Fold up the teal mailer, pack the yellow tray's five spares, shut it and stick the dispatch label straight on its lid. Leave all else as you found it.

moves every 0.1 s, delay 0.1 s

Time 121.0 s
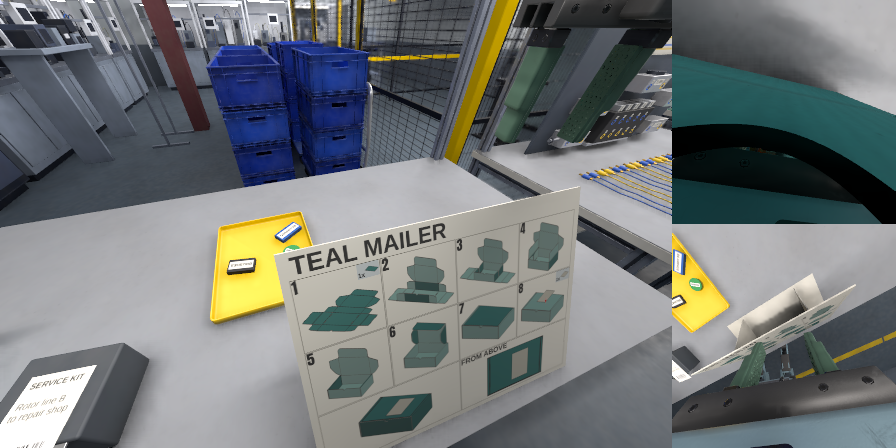C541 R551521305500600500600500500055e608502268 L342601264500600500587500549067e357538188 E500541

L502447500e500500500
L512457505499502500500e498501507
L530472513499507500500
L543485520500510500500
L548493523500511500500
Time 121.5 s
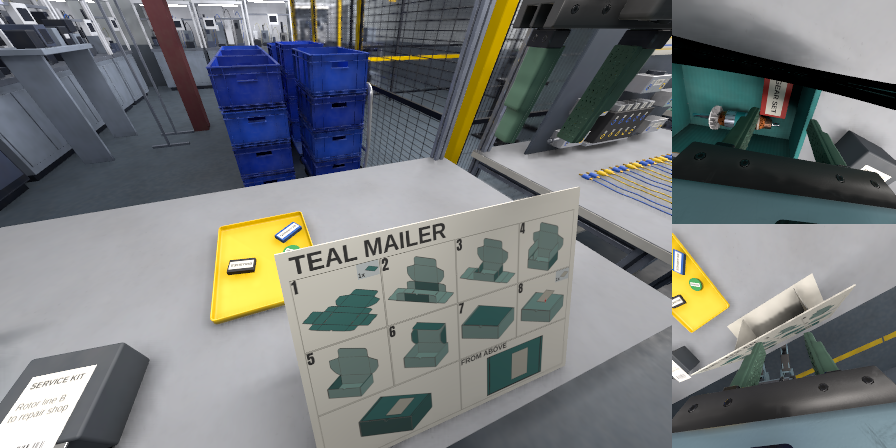C541 R551521305500600500600500500055e608502268 L351580268499600501590500543067e355538193 E500541

L548498524500511500500
L548500524499511499500
L548500525499511499500
L546499526500511499500
L545499528501511500500
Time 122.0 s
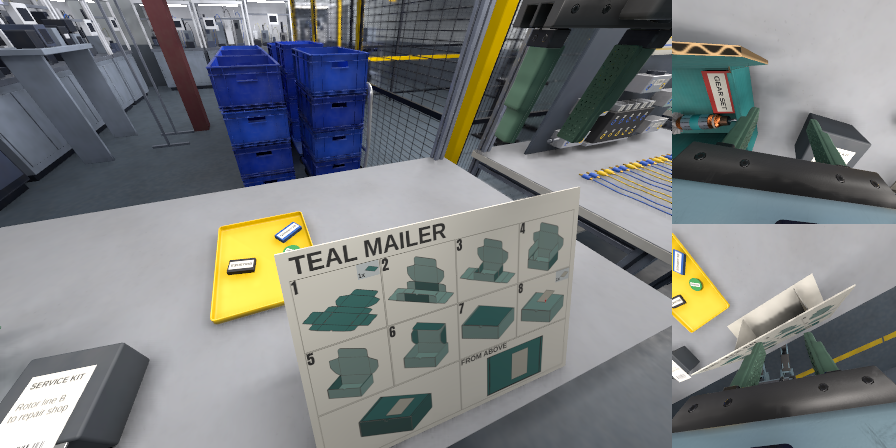C541 R551521305500600500600500500055e608502268 L375579280500600500597500526067e353539207 E500541

L546499529500511500500
L545499531500511500500e507505554
L543500534500511499500e512503553
L542500535500511499500
L541502536500511500500
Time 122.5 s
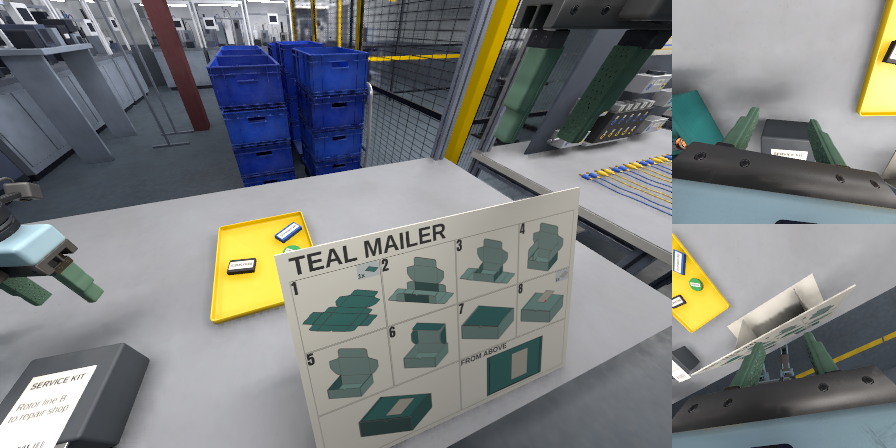C541 R550521305500600500600500501055e608502268 L399578296500600500600500505067e357543235 E500541

L540501537501511500500
L539501538501511500500
L538501537501511500500
L538500536500511500500e531498540
L539500536500510500500
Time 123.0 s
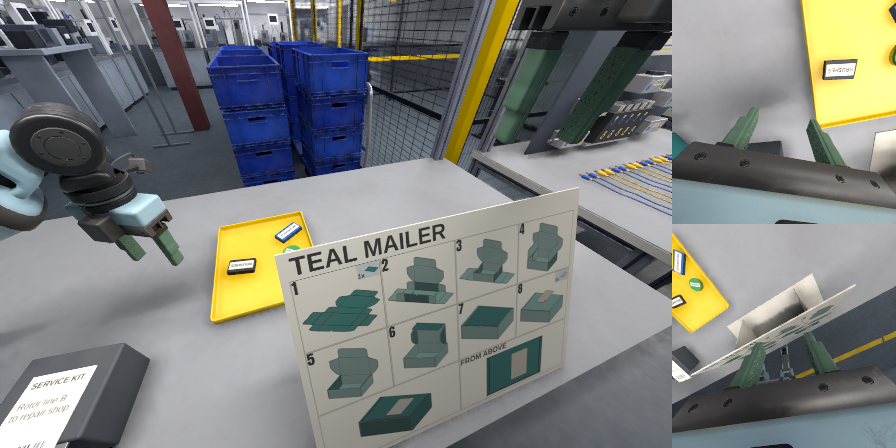C541 R550521305500600500600500500055e608502268 L421579317500600500599500484067e370545262 E500541

L541500537501510500500e537493536
L541500537501511499500e538488533
L539498538501511500500e541488530
L538498538501511500500e545493528
L538498539501511500500e549493526
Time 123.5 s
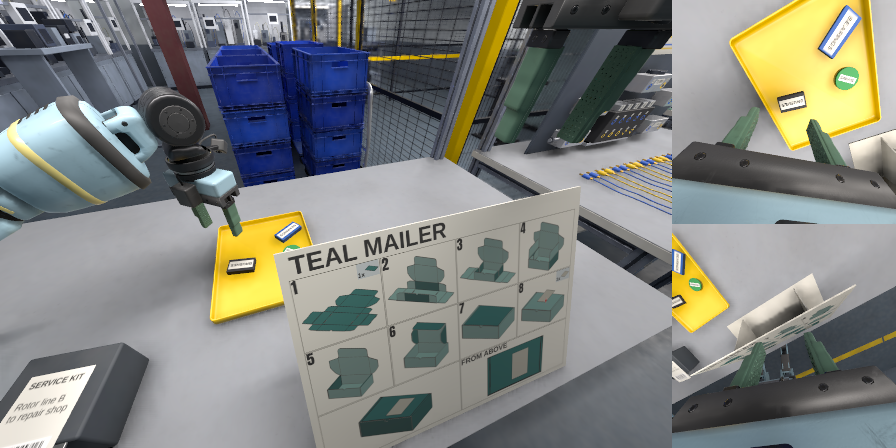C541 R551521305500600500600500500055e608502268 L443578337500600500594500465067e391541282 E500541

L536502538501511500500
L536502537501511500500
L533509533501511500485
L526521526501511500500
L516523517501509500500
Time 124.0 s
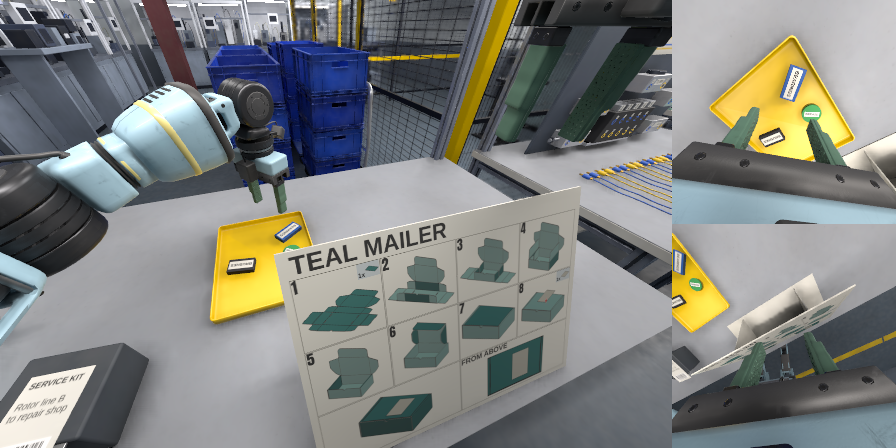C541 R551521305500600500600500500055e608502268 L463579356500600500584500446064e420538293 E500541

L506512508
hold
hold
hold
hold
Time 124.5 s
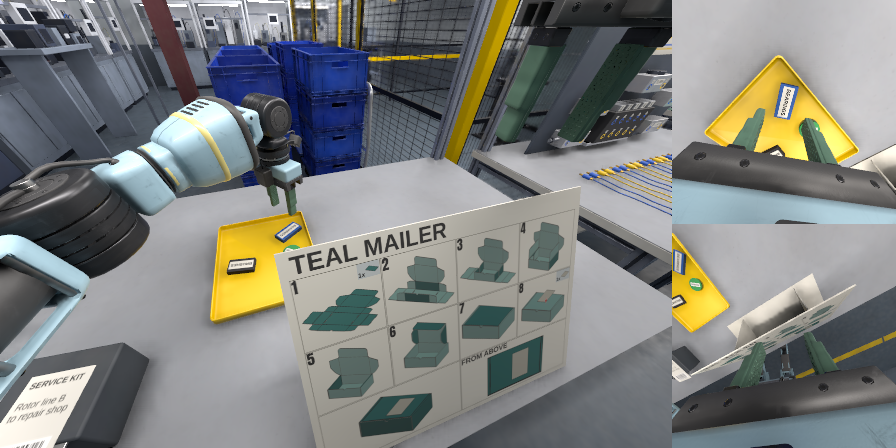C541 R551521305500600500600500501055e608502268 L467585361500600501580501439052e428540294 E500541

hold
L500516500
L501531499
L501536499
L500531498e496513499
L500526498
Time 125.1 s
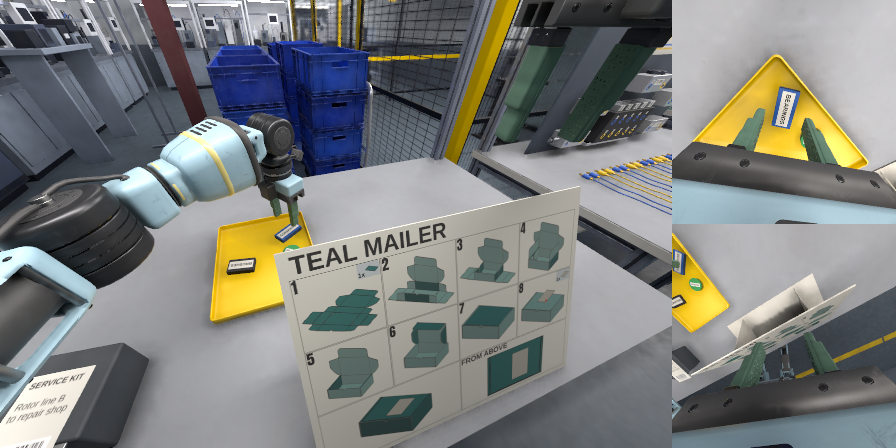C541 R551521305500600500600500500055e608502268 L468595360500600501580500439052e427546294 E500541

L500519500
L500513501
L500507500
hold
L500500500
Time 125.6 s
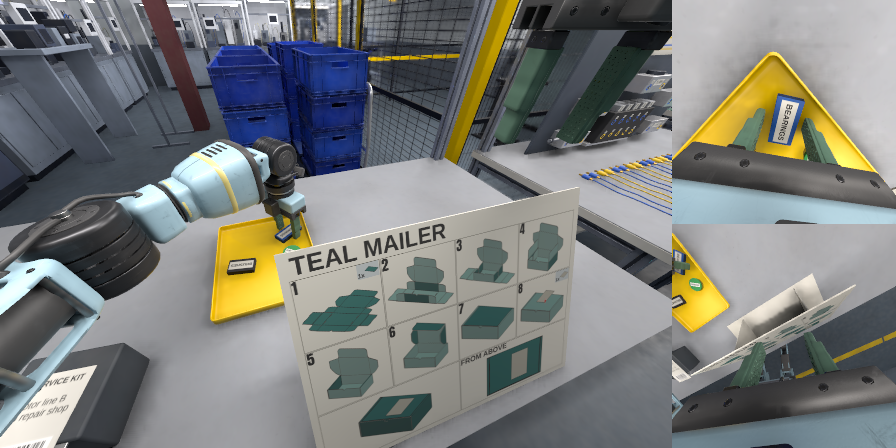C541 R551521305500600500600500500055e608502268 L468605360500600501580501439052e427550294 E500541

hold
L500500500500500499471
hold
hold
hold
hold
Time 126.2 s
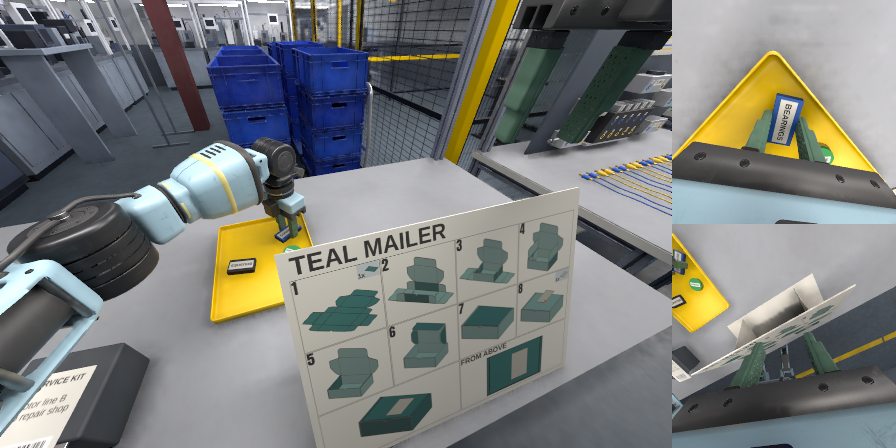C541 R551521305500600500600500500055e608502268 L467605360501600501580500439033e427551294 E500541

hold
L500496500
L501491500
L501482500
L501473499
L500466500
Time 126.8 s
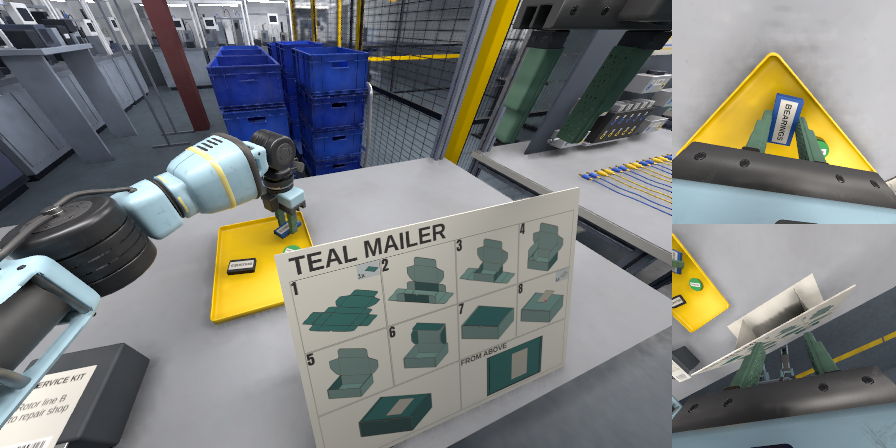C541 R551521305500600500600500500055e608502268 L468600360501600501580500439033e426549294 E500541

L501463500
L501471500
L501486500
L500497500
hold
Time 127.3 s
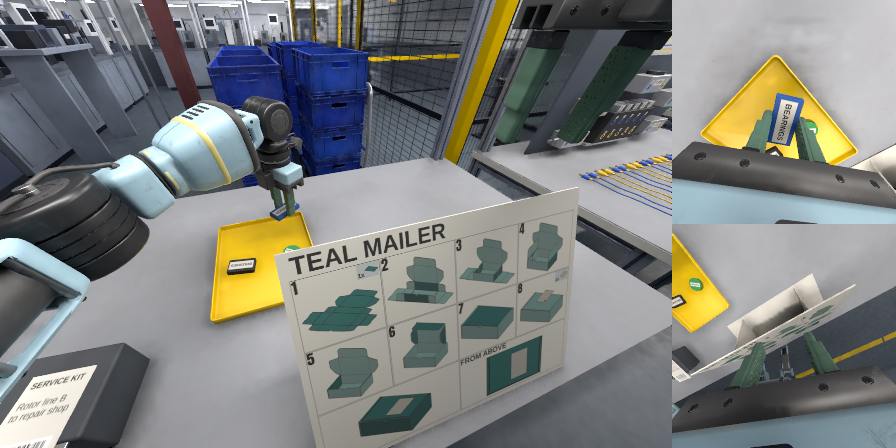C541 R550521305500600500600500500055e608502268 L468586360501600501580500439033e427541294 E500541

hold
L490485491499494500500e484492497
L478472480499489500500e464488493
L468477471500489500500e449493488
L463491466500490500500e445502484
L461498463499490500500e445506479
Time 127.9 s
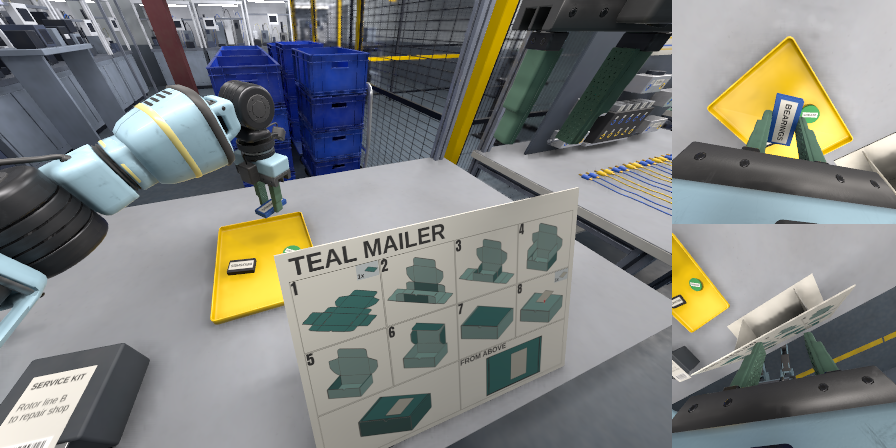C541 R551521305500600500600500501055e608502268 L458578351500600501587500451033e408539290 E500541

L461500461499490500500e448505476
L460500461499490500500
L459500463499490500500
L459500464499490500500
L459501463499490500500
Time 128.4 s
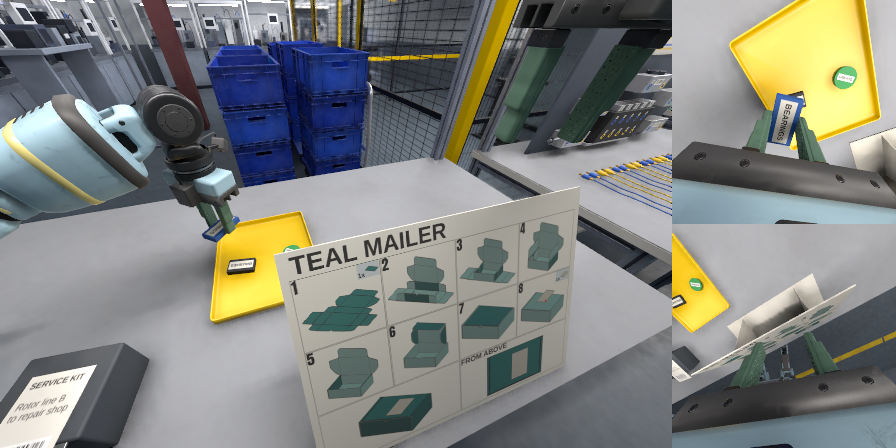C541 R551521305500600500600500501055e608502268 L439578333500600501594500466033e386541278 E500541

L459500464499490500500
L459499464499490500500e466499460
L459500463499490500500e467498455
L459500463500490500500
L460501464500490500500
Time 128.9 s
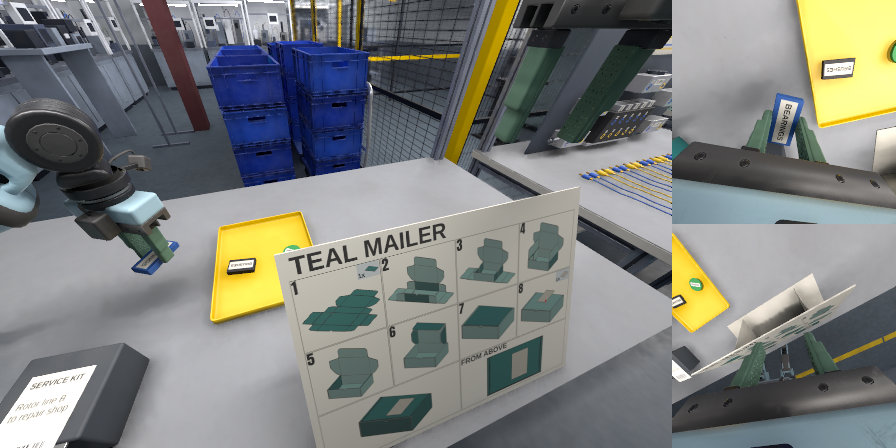C541 R551521305500600500600500501055e608502268 L416578313500600501599500485033e366542257 E500541

L461503465499490500500
L460502465499490500500
L459501466499490500500
L457499467500490500500
L455498469500490500500
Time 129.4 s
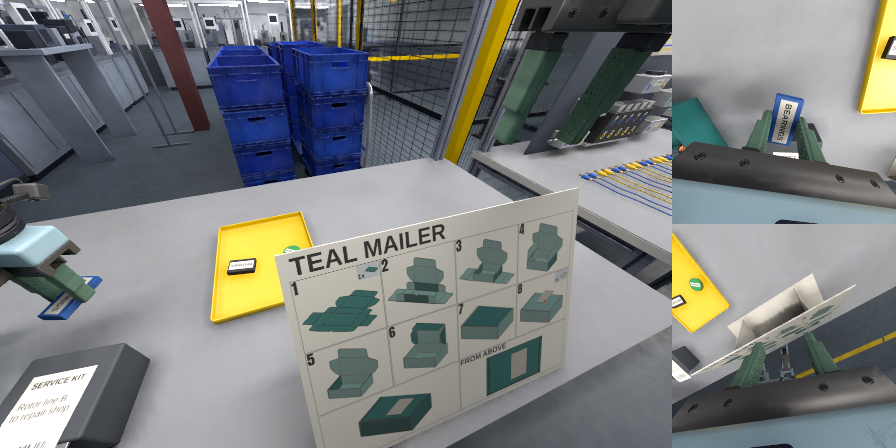C541 R551521305500600500600500500055e608502268 L394579294500600500600500504033e355542229 E500541

L455498470499491500500
L455498470499491501500e499499457
L454499470500490501500e502501458
L453500471500490500500
L453500474500490500500
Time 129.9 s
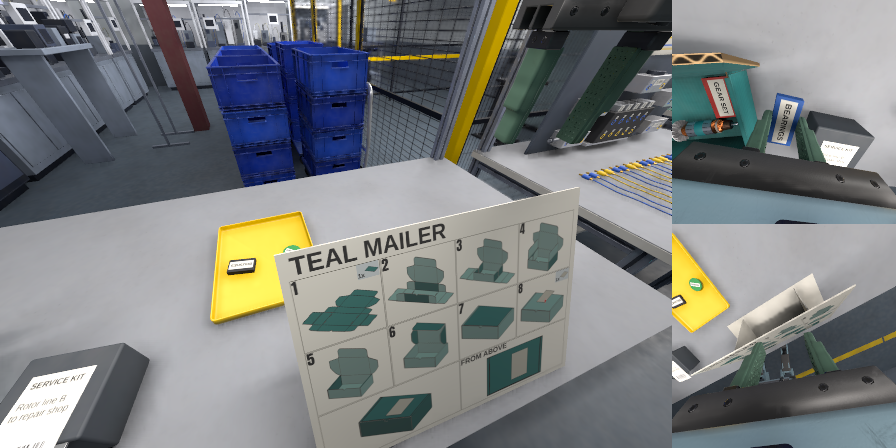C541 R551521305500600500600500500055e608502268 L370578277500600501598500522033e354541203 E500541

L453500477500490501500
L452501478500490501500
L452501477499490500500e504501484
L453500475500490500500e504503485
L454499474500491501500
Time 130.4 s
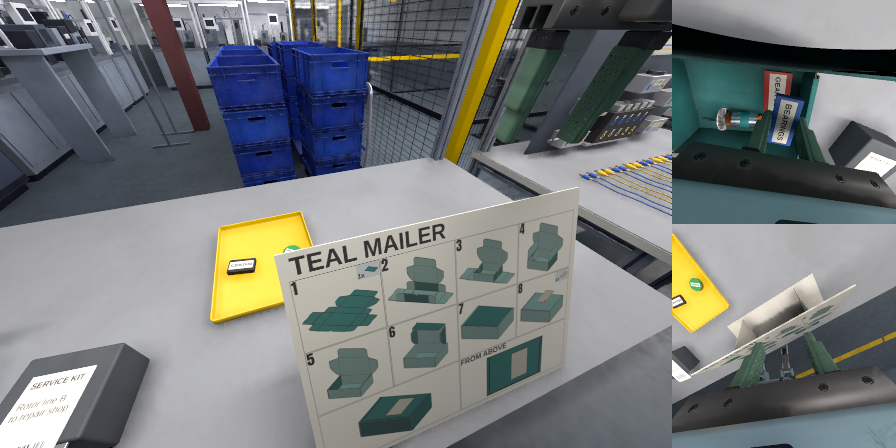C541 R551521305500600500600500501055e608502268 L343578264501600500592499540033e356540189 E500541

L453498474500493501500
L453499476500496501500
L455501478
L459503480e499502503
L469508485
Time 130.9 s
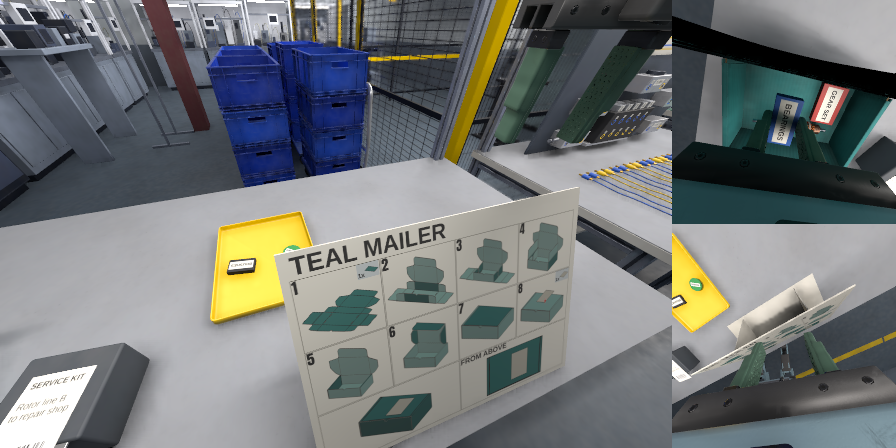C541 R551521305500600500600500500055e608502268 L318578250500600501587500549033e358539185 E500541

L480516491
L490528497
L497538500
L500544501
L501544501
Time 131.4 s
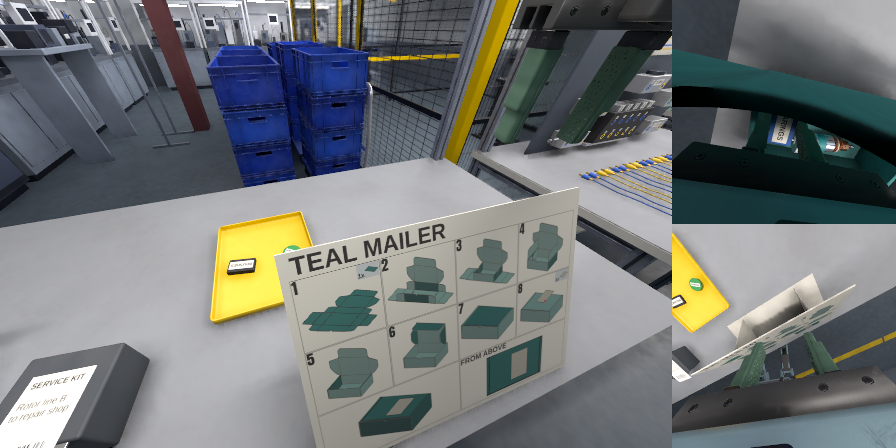C541 R551521305500600500600500501055e608502268 L308590245500600500587500549033e357540186 E500541

L502534501e499508501
L501521501e499505502
L500510501e499502502
hold
hold
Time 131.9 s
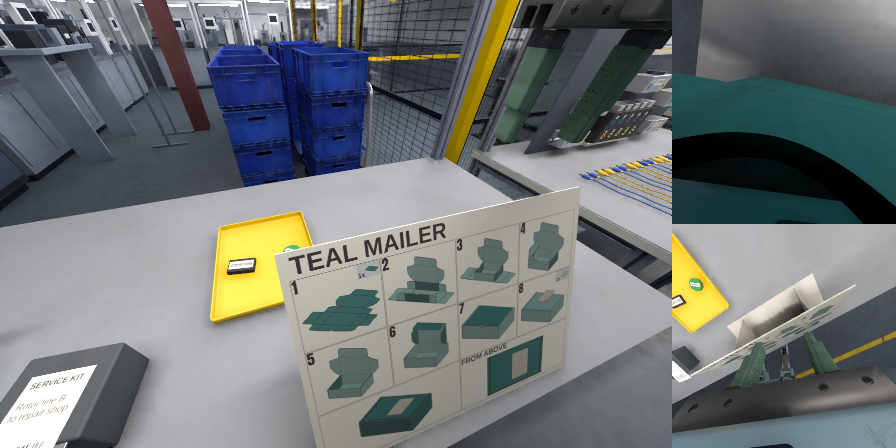C541 R551521305500600500600500500055e608502268 L308605246500600500587500549033e357542186 E500541

hold
L500501500500499500514
L500501500500499500513
L500501500500500500500
L500500500
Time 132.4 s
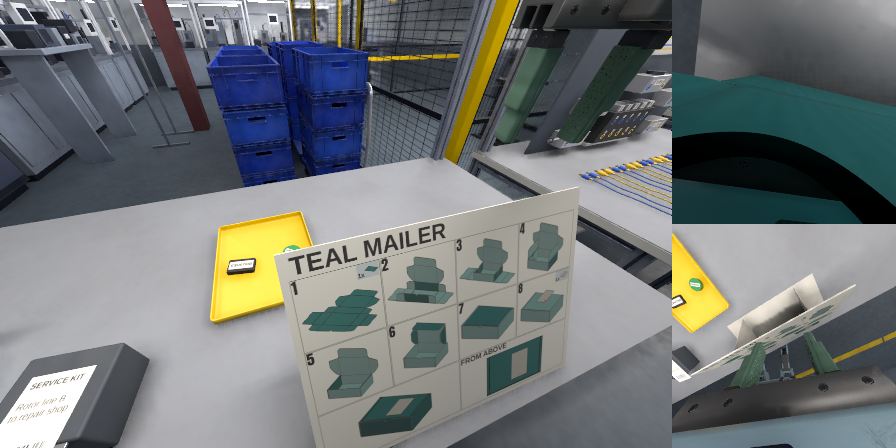C541 R550521305500600500600500501055e608502268 L308606246500600500587500550046e357542186 E500541

L500486500
L500463500
L501448500
L503445502
L513457508499504500500e498498505
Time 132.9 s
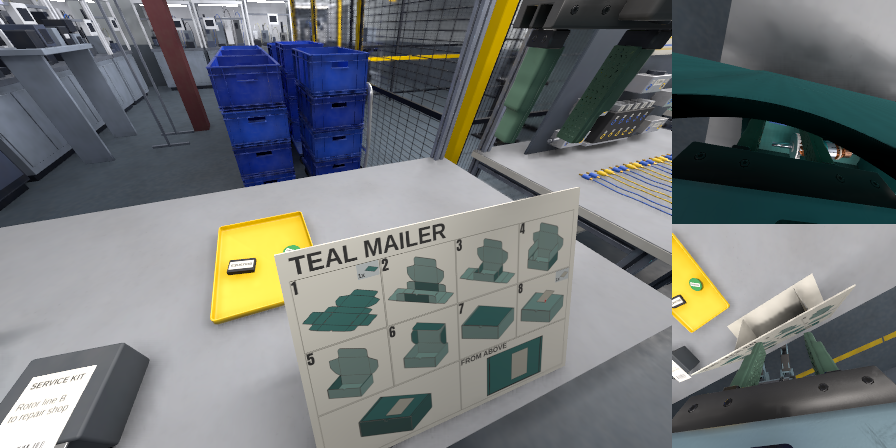C541 R551521305500600500600500500055e608502268 L309589246500600501587500550046e357540185 E500541

L530475517499512500500
L543489523500517500500
L547496523500518499500
L547498525500518499500
L547500526500519499500e497502510
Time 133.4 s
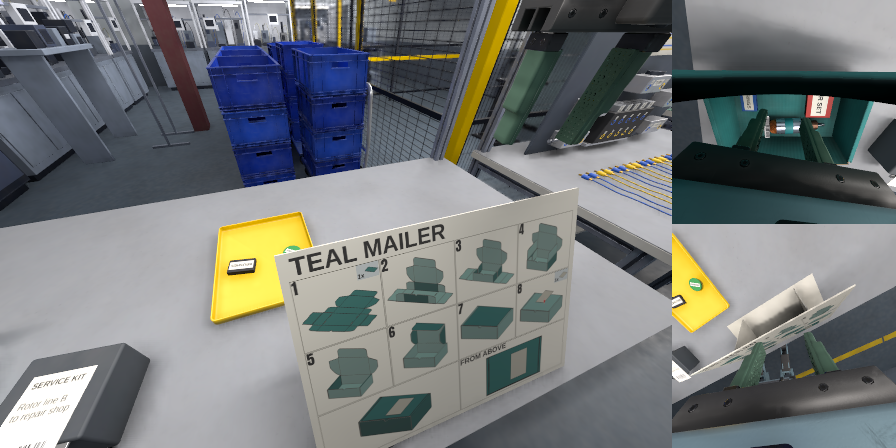C541 R551521306500600500600500500055e608502268 L328580256499600500596500527046e357540186 E500541

L548500527500519499500e496505513
L549498527500518500500
L550497527500518500500
L551499525500518499500
L550499525500518499500
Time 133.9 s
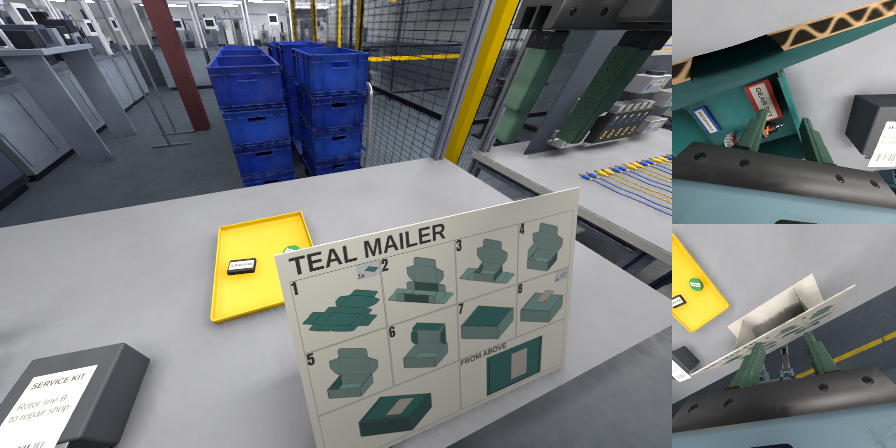C541 R550521305500600500600500500055e608502268 L354579270499600500600501492046e355540193 E500541

L550499524500518499500
L549498524500518499500
L547499525500519500500
L546500526500519500500
L545501527500518499500
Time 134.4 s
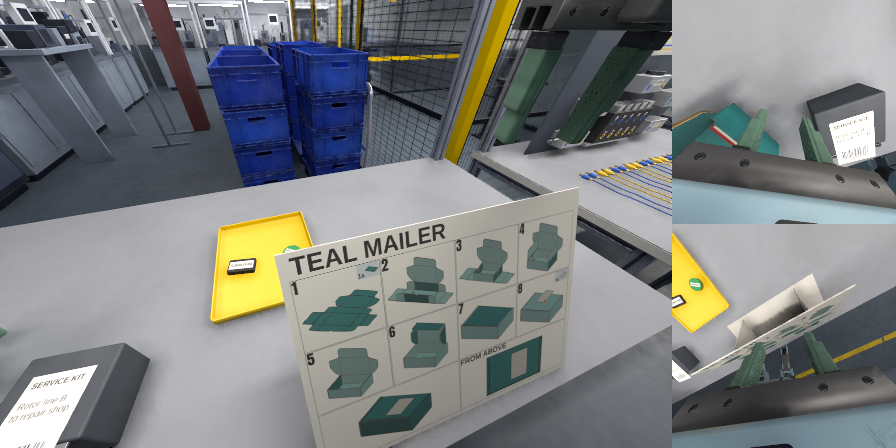C541 R550521305500600500600500500055e608502268 L384578285500600500589501455046e353541216 E500541

L546501529500518499500
L547500531500518500500e510501553
L546500533500518500500e515499554
L544502535501518500500
L543502535501518499500
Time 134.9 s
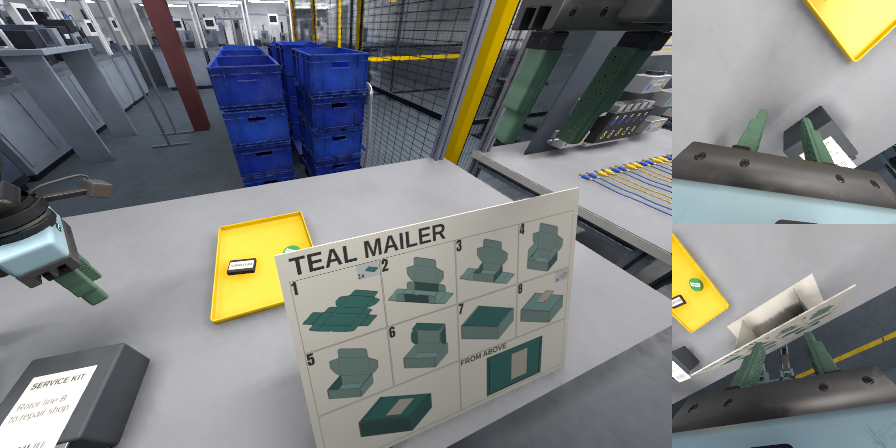C541 R551521305500600500600500500055e608502268 L409578302500600500569500427046e360542245 E500541

L543500536500518499500
L542499535500518500500
L541499533501518500500
L541500532501518500500e532497537
L540502533500518500500e536496536
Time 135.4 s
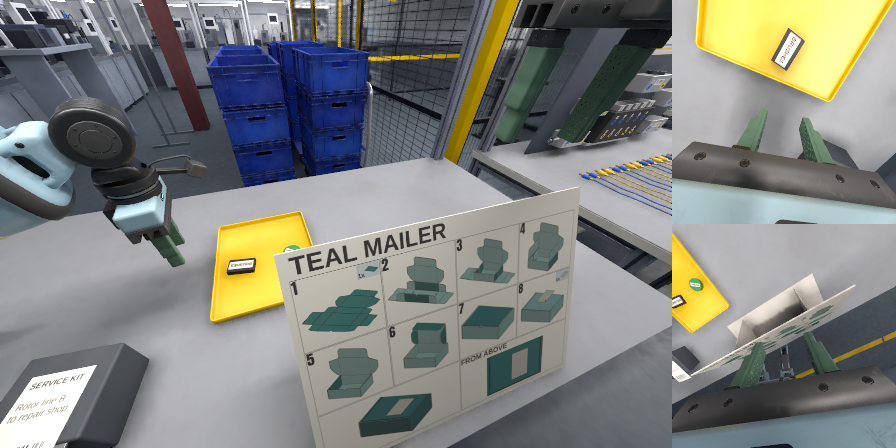C541 R550521305500600500600500501055e608502268 L432578321500600500540500408046e377542270 E500541

L536509530501518500508
L529520523501519500500
L518521514501515500500
L507512505
hold
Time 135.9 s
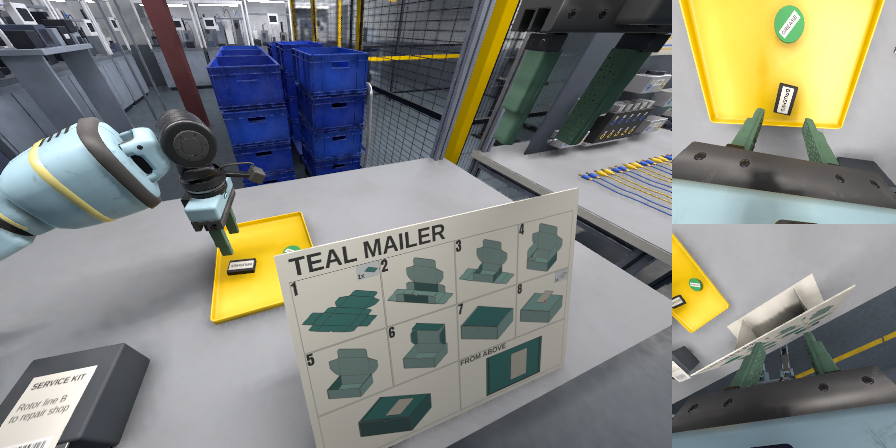C541 R551521306500600500600500500055e608502268 L445586331500600500514500401054e389545280 E500541

L499500500500500499500
hold
hold
hold
L500515498
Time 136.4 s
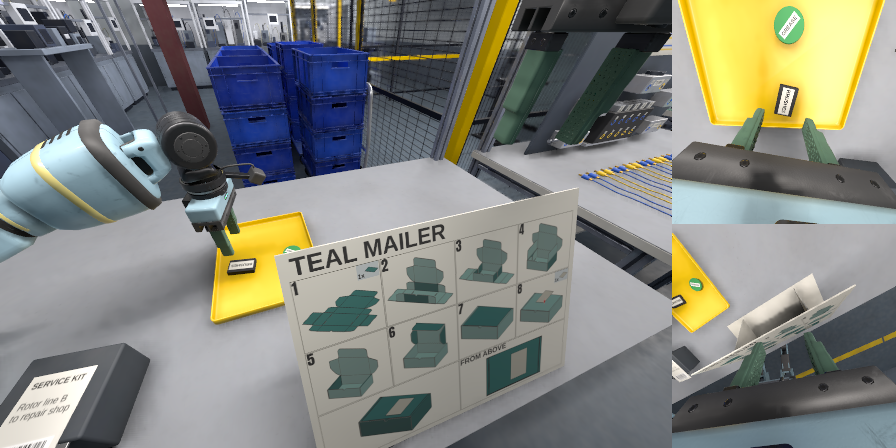C541 R550521306500600500600500501055e608502268 L445586331501600500514500401054e389545280 E500541

L501530498
L501535498
L501531499
L501526500e499507499
L501520500e500505500
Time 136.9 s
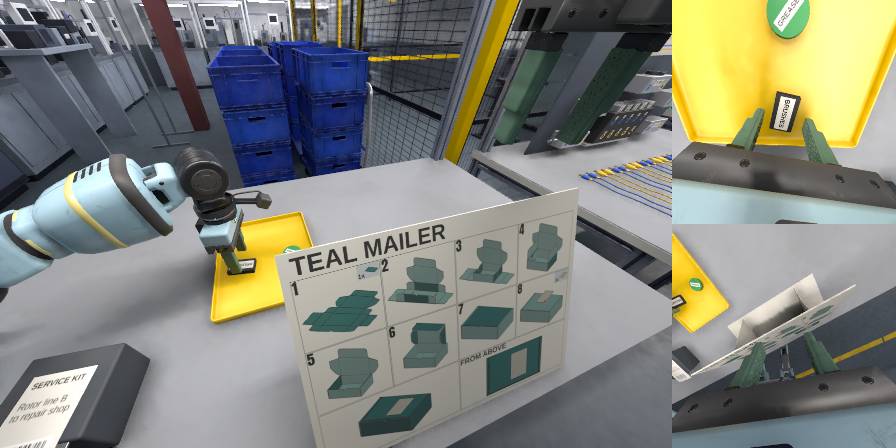C541 R551521305500600500600500500055e608502268 L445601330501600500514500401054e388551279 E500541

L501512500
L501506500
hold
L500501500
L500500500500500500471
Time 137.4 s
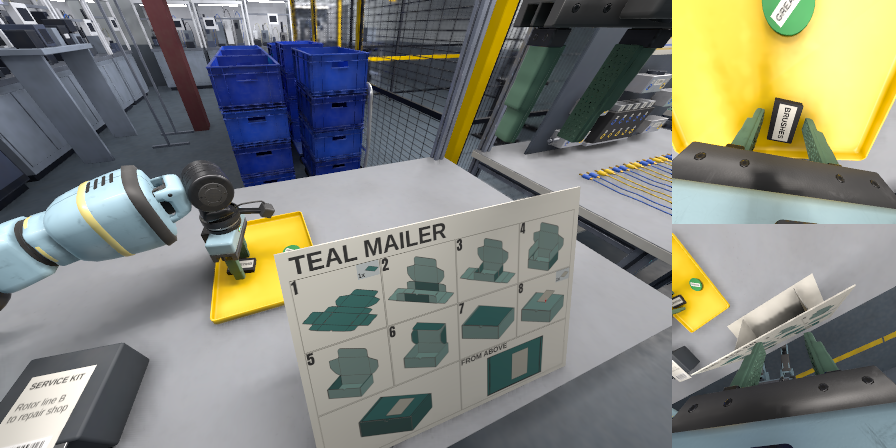C541 R551521305500600500600500500055e608502268 L445605330501600500514500401054e388553279 E500541

hold
hold
hold
L500499500
L500494500
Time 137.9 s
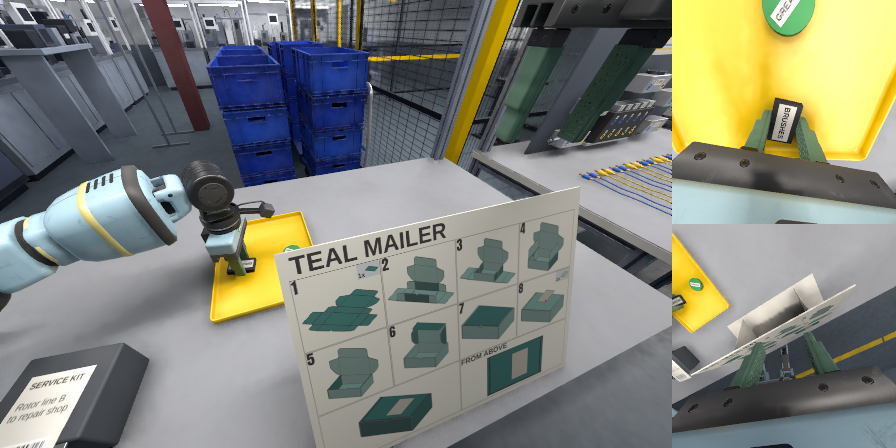C541 R550521305500600500600500501055e608502268 L445605330501600500514500401035e388553279 E500541

L500487501
L500477500
L500469500
L499462500
L499463500
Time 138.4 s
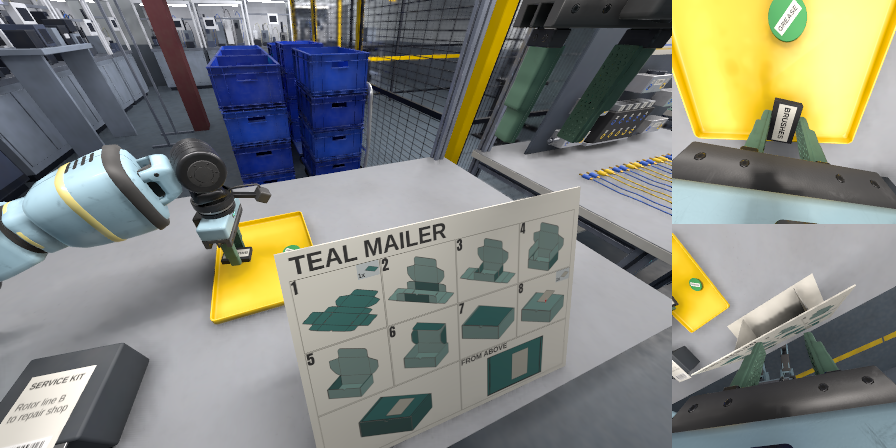C541 R551521305500600500600500500055e608502268 L445593331501600500514500401035e388549279 E500541

L499477499
hold
L500500500
hold
L499497499500498500500
L490485492500488500500
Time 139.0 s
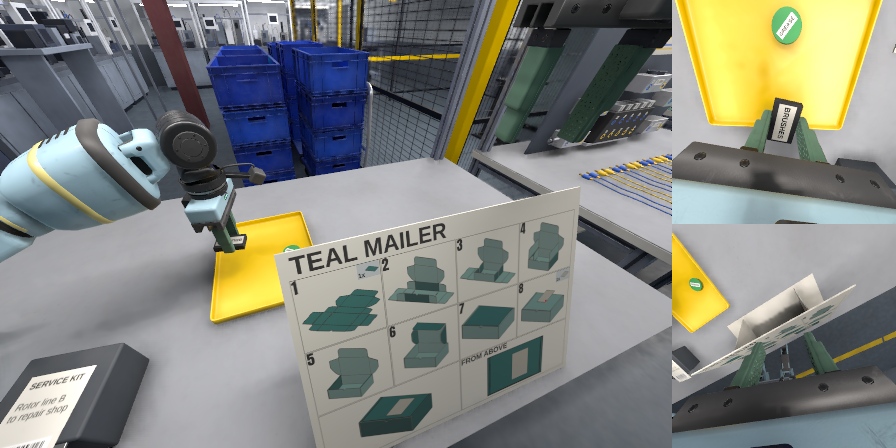C541 R551521305500600500600500500055e608502268 L445585330501600500514500401035e389545280 E500541

L479473484500478500500e482486486
L467479475500475500500e470490475
L460493468500475500500e464498466
L456502465499476500500e463503461
L456503467499476500500e465500457
